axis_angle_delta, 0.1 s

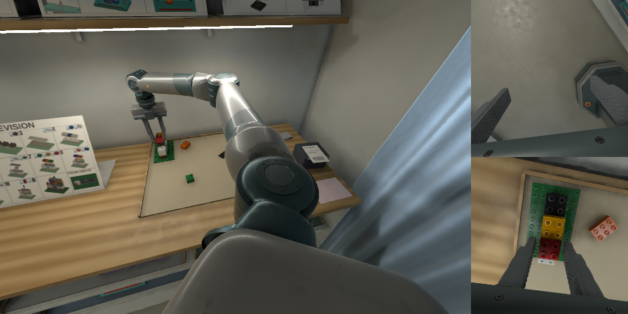R 628 -611 104, 1 0 -100, -83 -56 -1, 44. L 495 489 424, 0 0 -100, 0 -100 0, 128. Base. Head -72 41. Camera 80 -80 578, 22 -72 -66, -95 -30 0

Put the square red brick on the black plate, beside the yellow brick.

right position: 0.0 0.0 0.0; rotation: 0.63 0.56 0.54 0.2; gripper: 4.2
left position: 0.0 0.0 0.0; rotation: 0.06 1.00 -0.06 0.1
base: 0.0 0.0 0.0
